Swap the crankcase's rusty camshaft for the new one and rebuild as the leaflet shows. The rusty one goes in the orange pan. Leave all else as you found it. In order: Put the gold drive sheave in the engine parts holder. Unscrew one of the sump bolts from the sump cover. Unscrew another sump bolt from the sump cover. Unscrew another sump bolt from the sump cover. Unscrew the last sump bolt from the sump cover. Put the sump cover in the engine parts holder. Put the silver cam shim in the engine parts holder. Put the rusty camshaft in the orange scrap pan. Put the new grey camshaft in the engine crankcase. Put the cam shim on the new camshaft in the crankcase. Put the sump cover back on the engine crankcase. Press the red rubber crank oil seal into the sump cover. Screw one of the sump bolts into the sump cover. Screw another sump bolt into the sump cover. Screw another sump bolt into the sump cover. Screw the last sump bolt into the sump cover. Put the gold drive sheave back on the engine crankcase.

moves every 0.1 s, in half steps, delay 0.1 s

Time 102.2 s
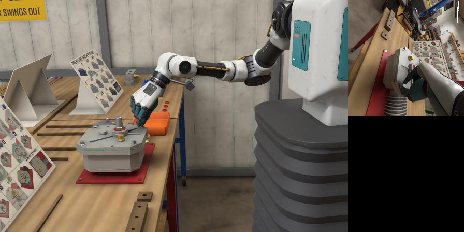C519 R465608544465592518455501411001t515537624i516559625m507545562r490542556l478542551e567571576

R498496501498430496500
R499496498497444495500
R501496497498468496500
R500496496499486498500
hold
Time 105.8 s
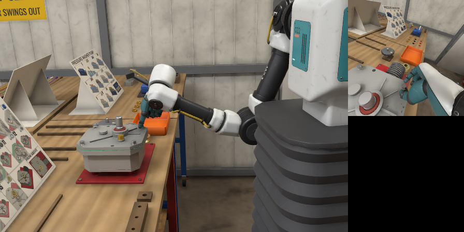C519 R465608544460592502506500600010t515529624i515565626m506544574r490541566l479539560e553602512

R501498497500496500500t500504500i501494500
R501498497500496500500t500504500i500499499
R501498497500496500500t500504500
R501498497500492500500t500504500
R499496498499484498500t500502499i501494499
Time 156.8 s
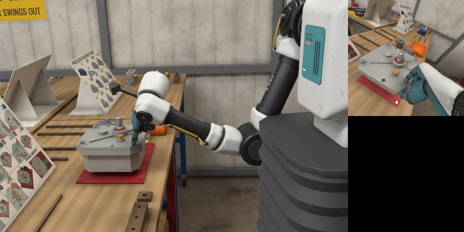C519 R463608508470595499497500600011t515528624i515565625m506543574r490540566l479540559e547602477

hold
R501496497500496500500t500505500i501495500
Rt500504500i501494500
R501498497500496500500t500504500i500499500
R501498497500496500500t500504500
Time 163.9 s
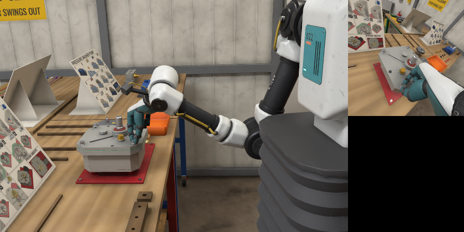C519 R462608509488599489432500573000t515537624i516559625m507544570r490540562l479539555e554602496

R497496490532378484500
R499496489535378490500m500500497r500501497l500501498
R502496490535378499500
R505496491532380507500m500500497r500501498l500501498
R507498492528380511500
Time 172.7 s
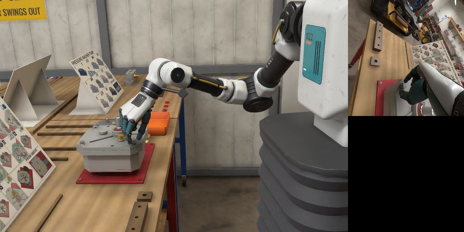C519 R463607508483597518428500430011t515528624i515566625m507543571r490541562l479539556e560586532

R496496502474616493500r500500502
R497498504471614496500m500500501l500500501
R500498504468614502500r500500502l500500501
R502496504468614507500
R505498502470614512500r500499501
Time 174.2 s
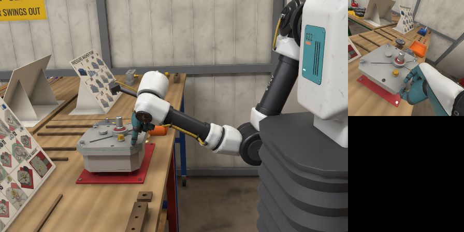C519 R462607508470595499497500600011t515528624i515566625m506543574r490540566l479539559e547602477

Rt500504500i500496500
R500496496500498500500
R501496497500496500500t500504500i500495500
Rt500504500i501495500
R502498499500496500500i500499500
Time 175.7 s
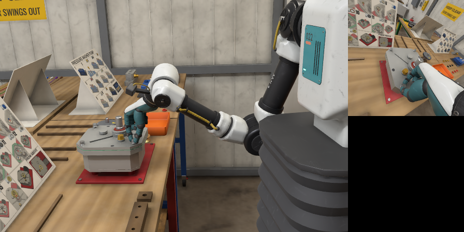C519 R462607509491599490425500566000t516536624i517559625m506544570r491540562l479540556e554602497

R500496491535380490500
R502496490535378499500m500500497r500501497l500501498
R505496491531378505500
R506498495528378511500
R507498497522380514500m500500497r499501499l500501499
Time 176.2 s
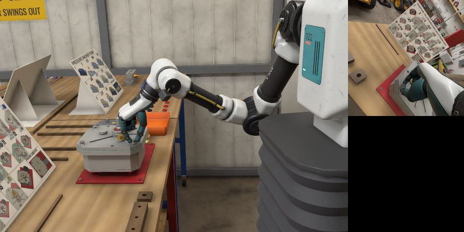C519 R462607508495599515405500470000t515536624i516559625m506544566r491541558l479540553e557594519

R506498499513386514500
R505498502505390511500
R504498503500394504500m500501499r500501499l500501499
R502498504500396500500
R500496500498412496500
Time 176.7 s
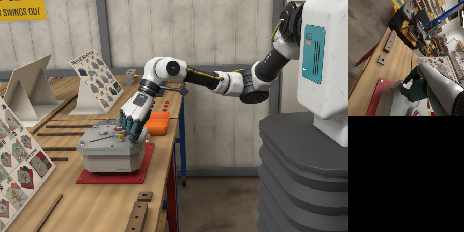C519 R462607509471595510469501405000t515537624i516559625m506544563r490542557l478542552e557577540

R499496498498434496500
R499496498498462496500
R501496497499484498500
hold
hold
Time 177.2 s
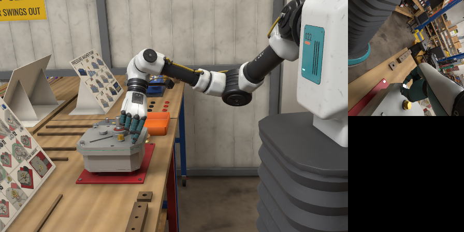C519 R462607509472596495517499401001t516536624i516558625m506545563r490542556l478542551e545578534

R501496497502500499500t501514495i502487495
Rt500507498i501494498
R503498496501508502500t500499500i500501500
R503498496499522503500t500498500i500503500
R503498496500548504500t500496500i499505500
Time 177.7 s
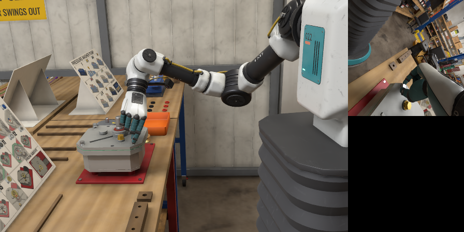C519 R462607509472596495516500401002t516534624i516559625m506545563r490542556l478542551e545578534

R502498495502574504500
R503496492501592502500t500497500m500500501
R500496491499600498500t500498500i500502500m500501504r500498503l500500503
R497496490496604495500m500499507r500498506l501498505
R495496494491610491500t500498500m500499504r500499505l501497506
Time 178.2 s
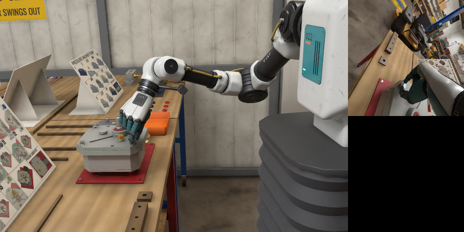C519 R463607508476596514450500414010t516530624i515565625m507545565r490541558l478542553e560582536

R494496496486614489500m500499506r500500502l500499503
R493496499480616487500m500499505r500500502l500500502
R494498501473616491500r500500502l500500502
R497496504471614494500m500500502r500500502
R501496506468616502500r500500502
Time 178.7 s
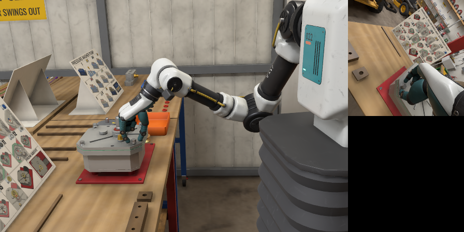C519 R462607508498600509401499490011t516528624i515565625m507543573r490540563l478540558e556597513

R504496505468616507500r500500502
R505500502471614514500r500500502l501499501
R506498499475614517500
R505500497481616520500
R506500495487614520500
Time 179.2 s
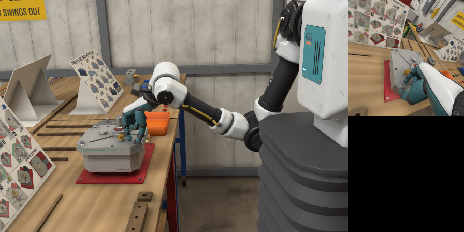C519 R462607509489599488427500569011t516528624i515565625m507543574r490540566l479539560e554602496

R505500493494602516500
R504498494498582510500
R502496495500552504500
R501496497501524502500
hold
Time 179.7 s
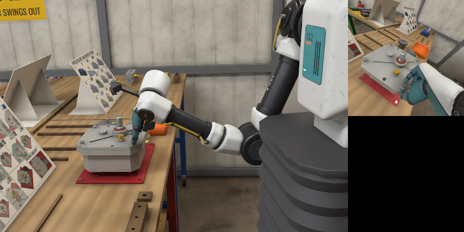C519 R462607508471596499496500600011t515528624i515565625m507543574r490540566l479539560e547601477

hold
hold
R503498496500498500500t499504500i500496500
R501498497500496500500
Ri500496500
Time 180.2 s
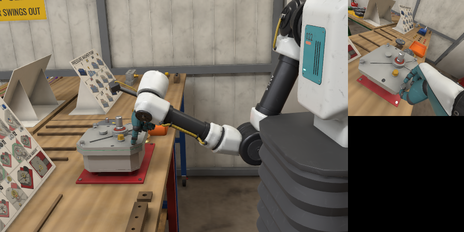C519 R462607508470596499496500600008t515530624i515563625m507543574r490540566l479539560e547602477

R502496499500496500500t500504500i500496500
R502496499500496500500i500495500
R501496497500496500500t500503500i500500499
R501498497500494500500t500504500i500501499
R501498497501486497500t501501500i501496499
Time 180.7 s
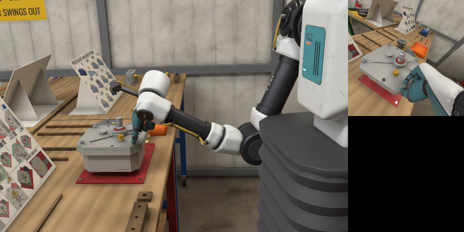C519 R462607508471596498494500600003t515534624i515560626m507543574r490540566l479539560e547602477

R500496500502462495500t501506498i502488498m500500499r500500498l500500498
R499496503502436490500t501512495i503482494m500500497r500500497l500500497
R498496501506410486500t501515494i503481493r500500497
R497496499513390480500m500500497r500500497l501500497
R496494495521382479500m500500497r500500497
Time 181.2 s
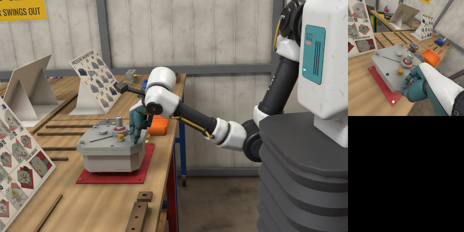C519 R462607509482598489448500585000t515536624i516558625m507544571r490540563l479539557e553603492

R497496493525380479500t501515495m500500497r500500497l501501498
R497496490532378484500m500500497r500500497l500500498
R502496490535378490500
R504496489535380499500m500500497r500501497l500500498
R505498491533378504500
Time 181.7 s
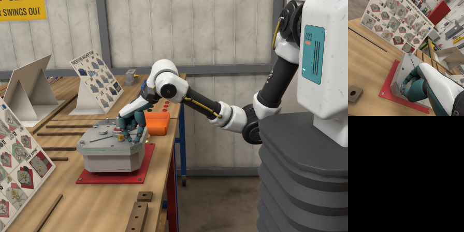C519 R462607509500600508400500500000t515536624i516559625m507544567r491540559l479539553e556597513

R508498494528378511500m500500497l500501499
R509498496520380515500
R508498498511386513500m500501498r499501499l500501499
R507498501506392508500
R504498505502396504500
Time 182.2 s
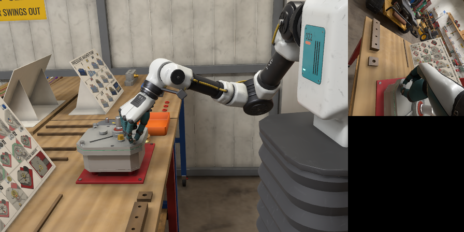C519 R462607508476596516446501416001t514536624i516558625m507545563r490541557l479540552e559580538

R502498504500398500500t503516494r500502499l500501499
R501496502497412499500
R500496500496434497500
R502496499498462496500
R502496499501484497500
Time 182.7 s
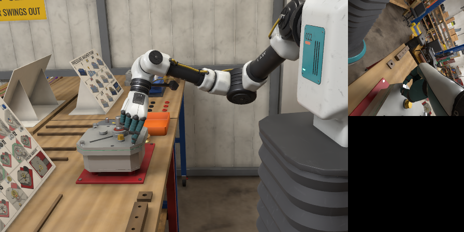C519 R462607509471596497510500401001t515535624i516558625m507545563r490543556l478542551e548577536

hold
hold
R503496496500500500500t502515495i502486495
Rt501507498i501494498
R503498496500508500500t500499500i500501500
R503498496501522502500t500498500i500503500
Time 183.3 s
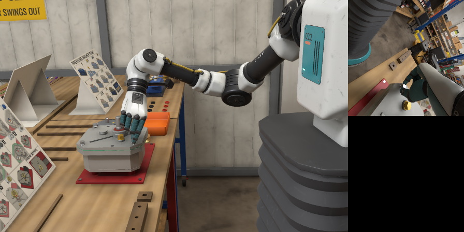C519 R462607509472596495517500402001t515535624i516558625m507545563r490543556l478542551e545578534

R503498496502552504500t500496500i499505500
R502498495500578504500t500495500i499506500m500500502r500499502l500499501
R504496494499594503500m500500504r500498506l501498505
R501494493499600498500t500498500m500499504r500499504l500499504
R496494491495606494500m499499507r500497504l501499506
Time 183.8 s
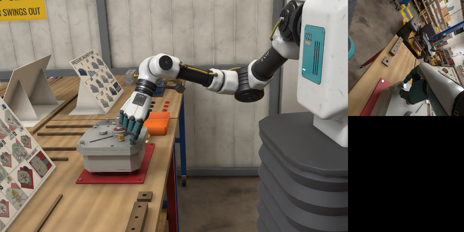C519 R463607509473596511464500407011t515528624i515565625m507545566r490542560l478540554e559579539

R492496493491614491500m499500504r500498504
R493498495483618488500m499501504l501499504
R495496498479620488500m500500502r500500502l500500502
R496496502471620492500m500500502r500500502
R498496505467620496500m500500502
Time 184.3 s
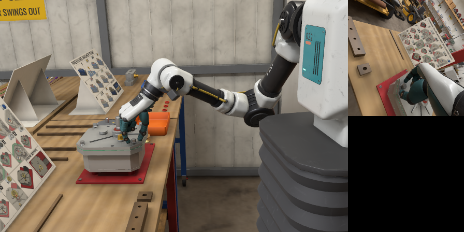C519 R462607508494599515406499466012t515528624i515566625m506544571r490540564l479539559e558593521

R500498504470608501500m500500502r500501501
R502498504476588505500
R503498501485558505500
R502496499495528503500
hold
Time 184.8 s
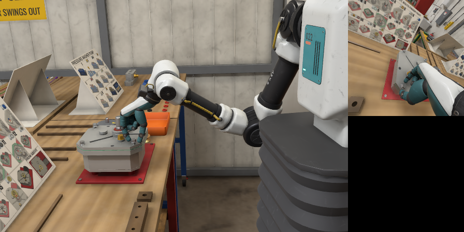C519 R462607508496600493411500546011t515528624i515566625m506544574r490540566l479539560e555600503

hold
hold
R501498497t500504500i500495500
R501498497502498499500
R501498497502496499500t500504500i500495500
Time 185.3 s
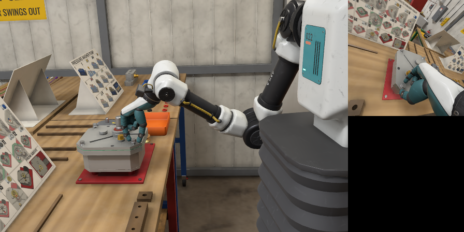C519 R462607509496600493412500547008t515530624i515563625m506544574r490540566l479539560e554601502

Rt500504500i501495500
R499498498500496500500t500504500i500499500
R501498497500494500500t500504500
R501498497502492499500t500502500
R501496497504488498500t500505499i501491498
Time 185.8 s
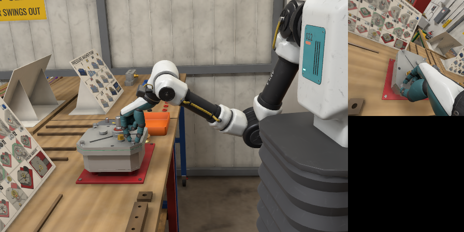C519 R462607509497600494410500543002t515535624i515561626m506544574r490540566l479539560e554600503

R500496496509468496500t501510496i502485495m500500497r500500497l500500497
R499496494517446494500t502515494i504481493l501500497
R501498493525422497500i503482493m500500497r500500497
R503496492529404499500t502515494i503482493m500500497r500500497l501501498
R505496491529396504500m500500497l501500498
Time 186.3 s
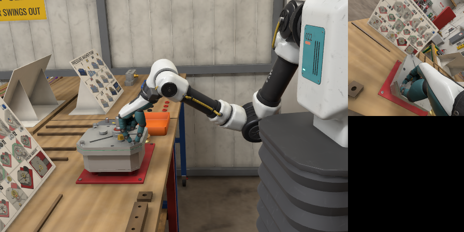C519 R462607509500600507400500503000t515536624i516558625m506544571r490540562l479539557e555598509

R505496493526394507500m500500497r500500497l500500498
R507498497521394512500m500500497r500500497l500500498
R508498498515394513500
R506498499510392511500t502516495i502483494m500500497r500501498l500501498
R505498502504394509500
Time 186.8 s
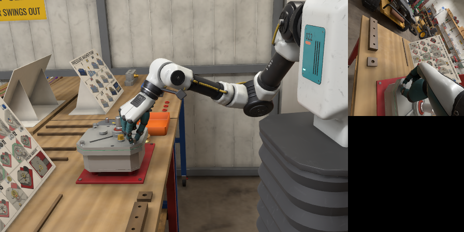C519 R462607508480596518434501424000t515536623i516558625m506544566r490540558l479540553e560586531

R504496503500400504500m500500497r499501498l500501498
R502498504498408501500
R498498501498428496500
R500496500498448496500m500501499r500502499l500501499
R500496500499474498500
